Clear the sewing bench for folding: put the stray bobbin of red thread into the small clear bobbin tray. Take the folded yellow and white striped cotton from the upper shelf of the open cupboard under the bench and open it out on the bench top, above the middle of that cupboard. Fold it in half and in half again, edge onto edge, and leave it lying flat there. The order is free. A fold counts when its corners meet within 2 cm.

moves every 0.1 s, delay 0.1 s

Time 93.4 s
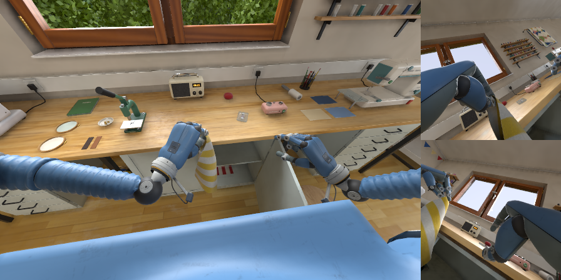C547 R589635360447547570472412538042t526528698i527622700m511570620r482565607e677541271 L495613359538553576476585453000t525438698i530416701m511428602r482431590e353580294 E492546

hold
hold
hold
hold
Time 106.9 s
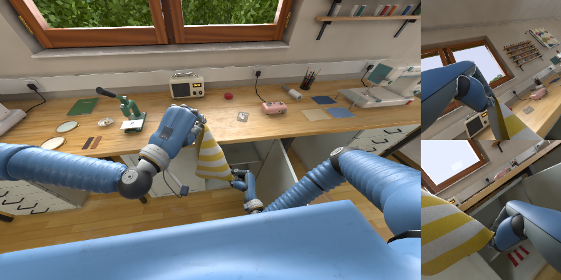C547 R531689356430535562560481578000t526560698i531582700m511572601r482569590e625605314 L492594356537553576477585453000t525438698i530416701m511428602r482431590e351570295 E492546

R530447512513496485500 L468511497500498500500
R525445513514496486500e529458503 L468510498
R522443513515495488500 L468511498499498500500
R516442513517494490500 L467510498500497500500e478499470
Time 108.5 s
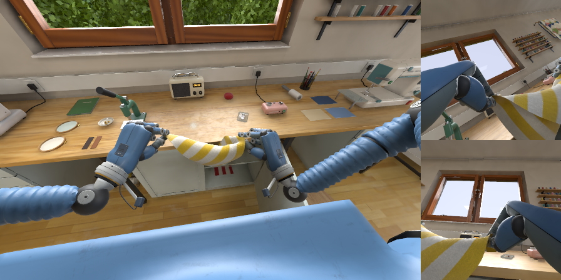C547 R542624368443535575511413548000t524561698i531582700m511572601r482569590e650556316 L451609355531553579481585451000t525438698i530416701m511428602r482431590e325565257 E492546

R492476497502510478500 L468510498
R492479497500511479500 L469510497500497500500
R493482497498512481500 L469510498
R494485497498510484500 L473509498500498500500
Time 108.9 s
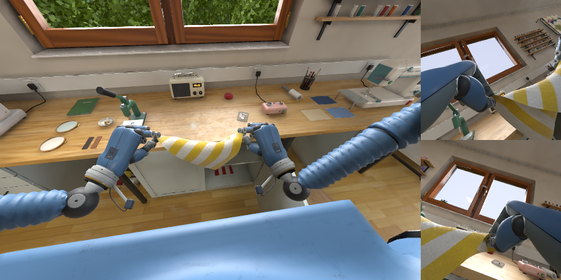C547 R541618369462546581495412547000t523562698i531582700m511572601r482569590e650549317 L441612355529553580482585450000t525438698i530416701m511428602r482431590e322563248 E492546

R495489497498508487500 L479507498
R497492498499505492500 L487504498
hold
hold
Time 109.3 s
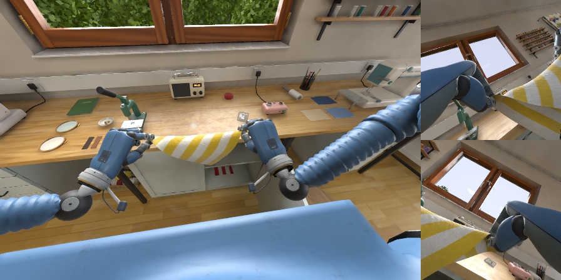C547 R540615368477552582487415551000t523562698i531582700m511572601r482569590e646546321 L435615355528553580483585450000t525438698i530416701m511428602r482431590e321561242 E492546

hold
R501499499500500500500
L500498499500499500500
hold
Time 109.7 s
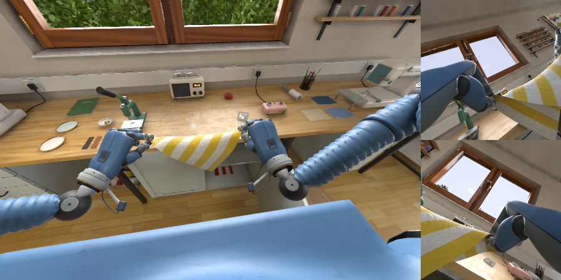C547 R540615368477552582487415551000t523562698i531582700m511572601r482569590e645546321 L434615355528553580483585450000t525438698i530416701m511428602r482431590e320561241 E492546

R500498499500500499500
hold
hold
hold
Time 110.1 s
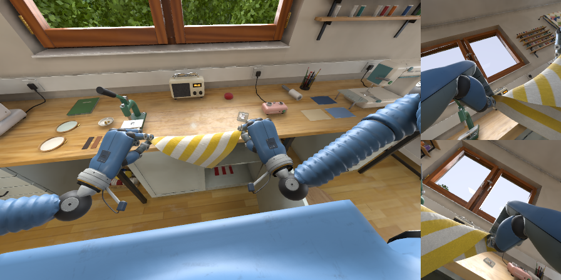C547 R540615368478553582486415551000t523562698i531582700m511572601r482569590e645546321 L434615355527553580483585450000t525438698i530416701m511428602r482431590e320561241 E492546

hold
hold
R502499499 L502498499
Le501504501
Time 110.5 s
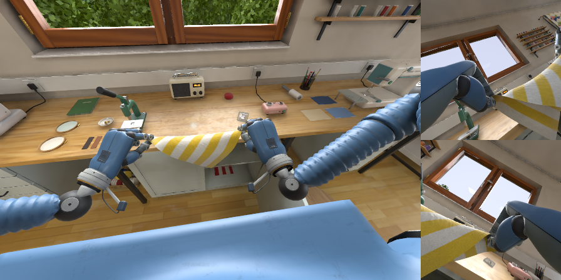C547 R540615368478553582486415551000t523562698i531582700m511572601r482569590e645546321 L434615355527553580483585450000t525438698i530416701m511428602r482431590e320561241 E492546

L502499499
hold
hold
hold
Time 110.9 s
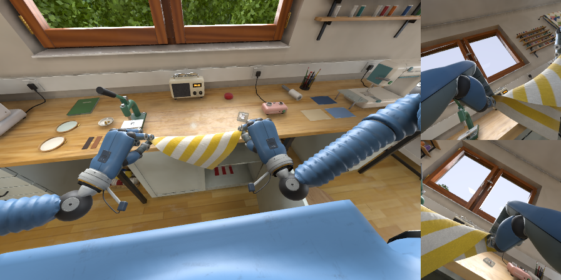C547 R540615368478553582486415551000t523562698i531582700m511572601r482569590e645546321 L434615355527553580483585450000t525438698i530416701m511428602r482431590e320562241 E492546

hold
hold
hold
hold
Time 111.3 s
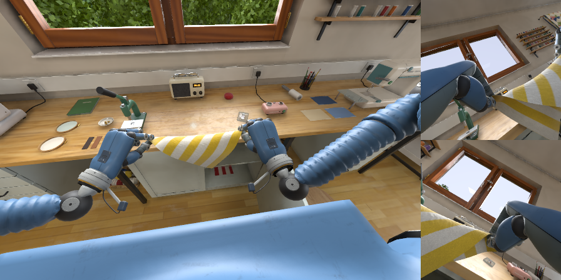C547 R540615368478553582486415551000t523562698i531582700m511572601r482569590e645545321 L434615355527553580483585450000t525438698i530416701m511428602r482431590e320562241 E492546

hold
hold
hold
hold
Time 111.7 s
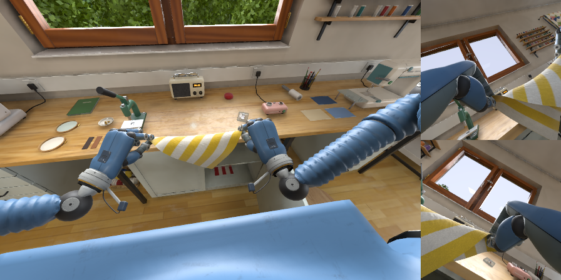C547 R540615368478553582486415551000t523562698i531582700m511572601r482569590e645546321 L434615355527553580483585450000t525438698i530416701m511428602r482431590e320562241 E492546

hold
hold
hold
hold
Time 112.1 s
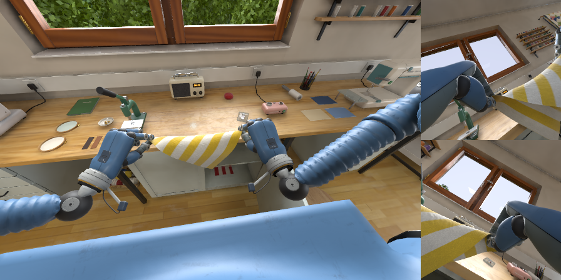C547 R540615368478553582486415551000t523562698i531582700m511572601r482569590e645546321 L434615355527553580483585450000t525438698i530416701m511428602r482431590e320562241 E492546

hold
hold
R500497507 L501496507500498500500
R498494516499500500500 L500493516499496500500
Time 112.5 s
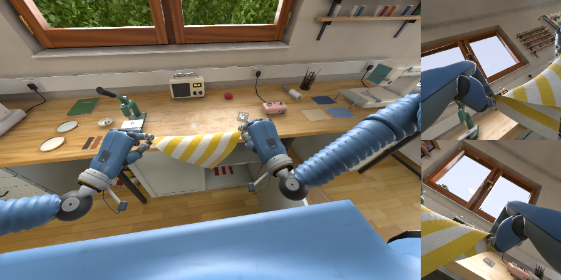C547 R540615368478553582486415551000t523562698i531582700m511572601r482569590e645546321 L434615355527553580483585450000t525438698i530416701m511428602r482431590e320562241 E492546

R497491530498499500500 L500490529499493501500
R495488540498498500500 L500488539498491501500
R495489546498498499500e503476496 L500488545498490501500
R495491548e499478500 L500491547498490501500
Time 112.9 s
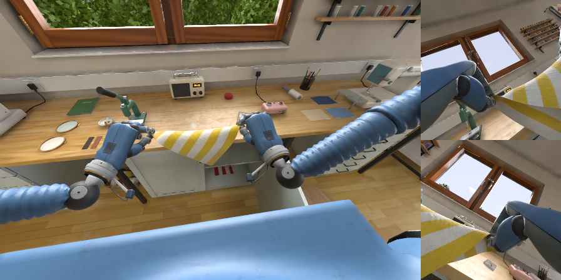C547 R539613378477554581485416552000t523562698i531582700m511572601r482569590e646541321 L434613365521554581487584447000t525438698i530416701m511428602r482431590e322563248 E492546

R495495548499499500500e495486503 L498495548499491501500
R495500547499499500500 L497500547500493501500
R495506547499499500500 L496505547500495500500
R494510546 L495510547500496500500e516508532
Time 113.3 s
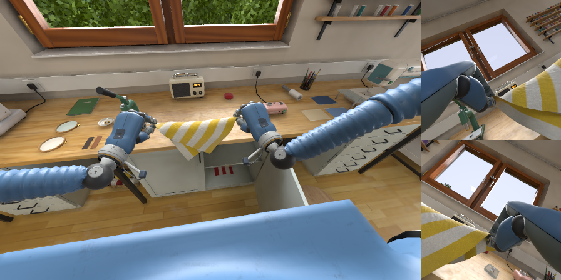C547 R537613393476556580484417553000t523562698i531582700m511572601r482569590e645535321 L433612380514556582491583445000t525438698i530416701m511428602r482431590e327563261 E492546

R495515546 L494516546
R494518545 L494519546
R494521545 L494521544
R494522543 L494522543
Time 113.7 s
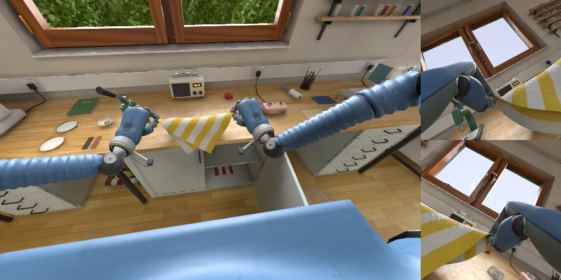C547 R535618408475556579484417554000t523562698i531582700m511572601r482569590e639535324 L431618395512556582492583444000t525438698i530416701m511428602r482431590e331565270 E492546

R496521538e477515516 L494521538
R496519532e481516513 L495519532
R497517527 L496517527
R497516525 L496516525
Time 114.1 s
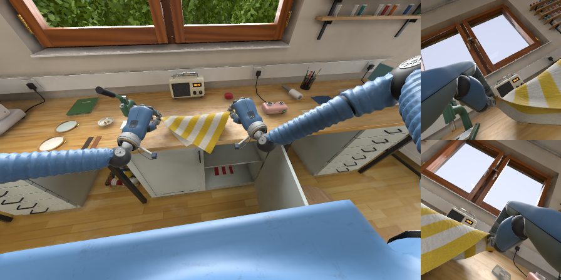C547 R534625421475556579484417554000t523562698i531582700m511572601r482569590e633539329 L430624407512556582492583444000t525438698i530416701m511428602r482431590e336567276 E492546

R497517525 L496517524e515512517
R497517524 L496518524e515513516
R498515520 L497516520e513513513
R499511516 L498512516
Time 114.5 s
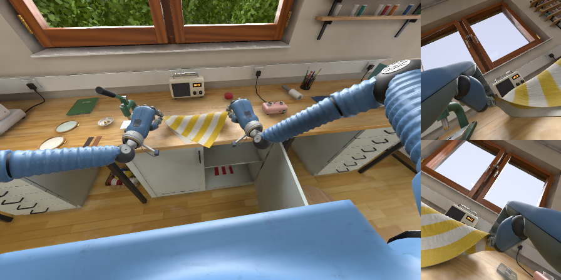C547 R533631429475556579484417554000t523562698i531582700m511572601r482569590e628543332 L429630416512556582492583444000t525438698i530416701m511428602r482431590e340570281 E492546

R499507509 L498506509
hold
L500500500
hold
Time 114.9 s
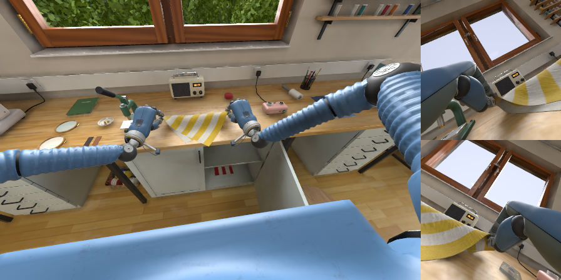C547 R532633432475556579484417554000t523562698i531582700m511572601r482569590e625545333 L428633419512556582492583445000t525438698i530416701m511428602r482431590e342572283 E492546

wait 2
R501500497 L500501497
R501502495 L501504495
R501506493 L501506492
R501508491t507532488 L501507492
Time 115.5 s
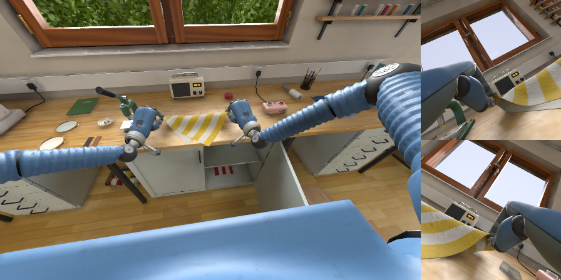C547 R533634432476556579484417554000t523562698i531582700m511572601r482569590e625545334 L428634418511556582492583444000t525438698i530416701m511428602r482431590e342573283 E492546

R501509491t506521492i504479491m500499504r500498504 L501507492
R501508492t505502498i500501499m500497511r500496510 L501506493
R501505494t504488500i497518501m500499511r500498510 L501504494
Rt505486501i497523501m500500510r500499509
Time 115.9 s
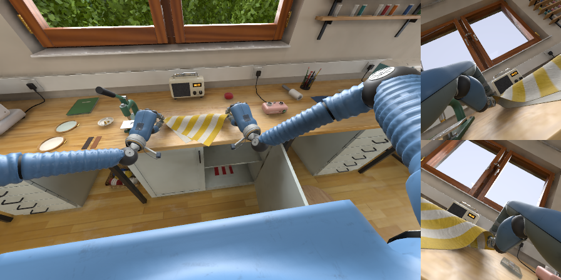C547 R533637429476556579484417553000t522561697i531586700m511570609r482566597e625547334 L429637416511556582493583445000t525438698i530416701m511428602r482431590e342574282 E492546

Rt503487502i498517500m500500504r500499508
Rt500495501i499504499m500500504
Ri500497499m500500504
R501498498i500498500
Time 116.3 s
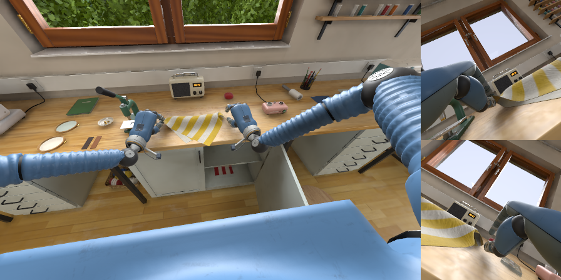C547 R533637429476556579484417554013t527548698i528603700m511570617r482565607e625548334 L429637416511556582493583445000t525438698i530416701m511428602r482431590e342575282 E492546

R504497492
R507496484t500499500i500501500
R510495478
R511495476t500497500i500503500
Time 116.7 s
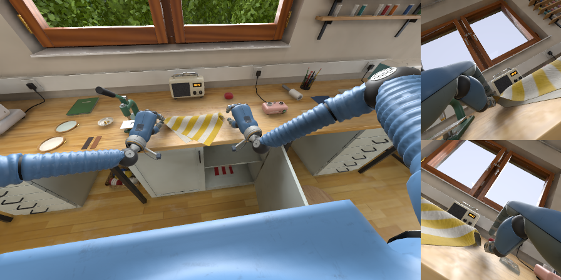C547 R534637426476556579484417554013t526548698i528602700m511570619r482565607e626547333 L429637416511556582493583445000t525438698i530416701m511428602r482431590e342574282 E492546

R509495473e512502493
R506495469501499500500t500497500i499503500
R501494460501497500500t500495500i499506500
R495494450501496500500t500497500i499503500
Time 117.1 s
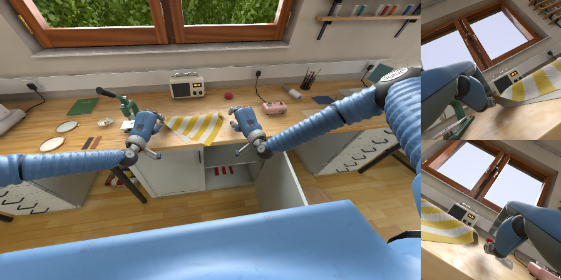C547 R537636418476556579484417553018t526544698i528605700m511570619r482565607e631547330 L429638416511556582493583445000t525438698i530416701m511428602r482431590e342575282 E492546

R490493443502495501500t500492500i499508500
R487494440502495501500t500498500i499502500e507508496
R485495440502494501500t501491500i499509500
R483497440502494501500t501498500i500502500
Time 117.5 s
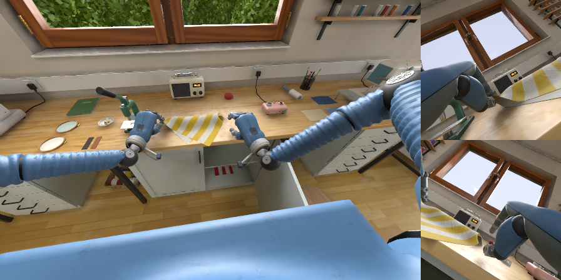C547 R533634400472554579482416551027t526538698i527611700m511570619r482565607e634547328 L429637416511556582492583445000t525438698i530416701m511428602r482431590e342575282 E492546

R482501443503494502500t500491500i499509500
R480505447505494503500
R479512453506494503500
R477517458507494504500
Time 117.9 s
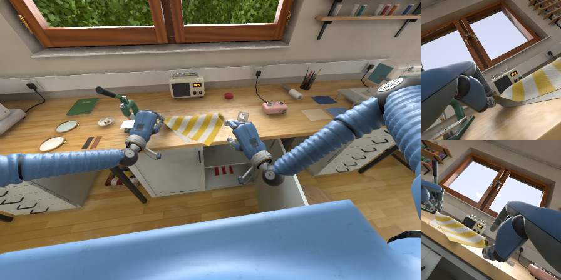C547 R527634383466551579480414547040t526529698i527621700m511570619r482565607e634552329 L429637416511556582492583445000t525438698i530416701m511428602r482431590e342574282 E492546

R477521461508495504500e474545508
R476523463508495505500e474549505
R475523464508495505500e482554497
R476524466508495504500e486555492
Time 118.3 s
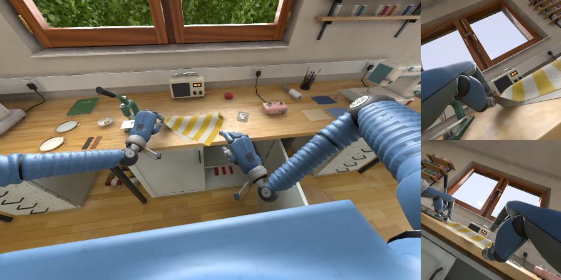C547 R520640371460542581482409538041t526529698i526621700m511570619r482565607e626566331 L429637416511556582493583444000t525438698i530416701m511428602r482431590e342575282 E492546

R478525474507495503500e491551488
R482525482e494544487
R486522492502497502500e495531490
R491517498
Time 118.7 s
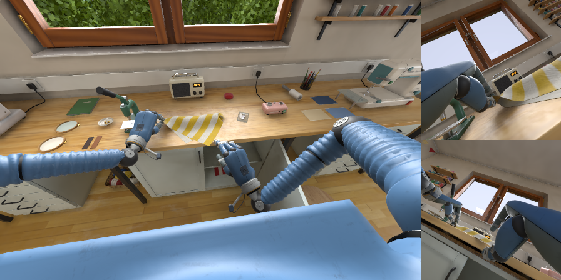C547 R512648364456535583483406530041t526529698i526621700m511570619r482565607e622583329 L429637416511556582493583444000t525438698i530416701m511428602r482431590e342575282 E492546

R495510501
hold
hold
hold
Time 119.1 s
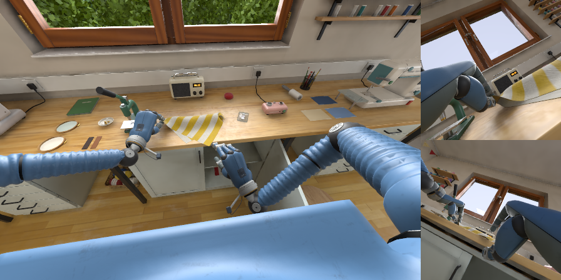C547 R510652364454534582484406530041t526529698i526621700m511570619r482565607e621588327 L429637416511556582493583444000t525438698i530416701m511428602r482431590e342575282 E492546

hold
R497499504498503499500
R492498511496507498500
R485498520493513497500
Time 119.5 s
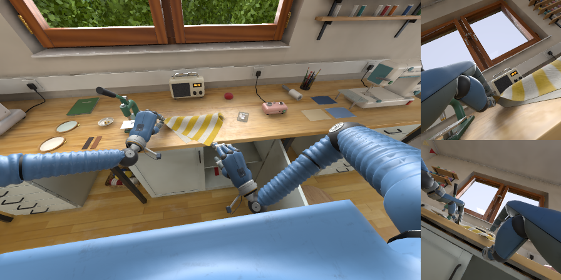C547 R510652365455535582484406531041t526529698i526621700m511570619r482565607e621588327 L429637416511556582493583445000t525438698i530416701m511428602r482431590e342575283 E492546

R480498526491517496500
R479500527490517495500
R482503526491514496500
R488507520494509497500
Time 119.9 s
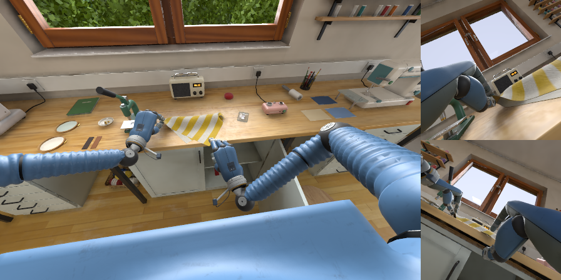C547 R505653373471545585486410542041t526529698i526621700m511570619r482565607e614590329 L429637416511556582493583444000t525438698i530416701m511428602r482431590e343575282 E492546

R494510515
R498510510e494507499
R500508506500501500500
R501504500
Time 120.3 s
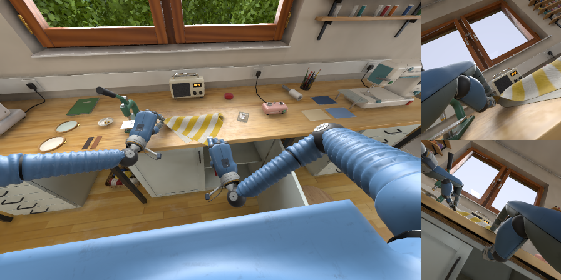C547 R503656378477548584487413547041t526529698i526621700m511570619r482565607e609592330 L429637416511556582493583444000t525438698i530416701m511428602r482431590e343575282 E492546

R501501495
R502499490
R502497488i500498499
R502493490i500497499
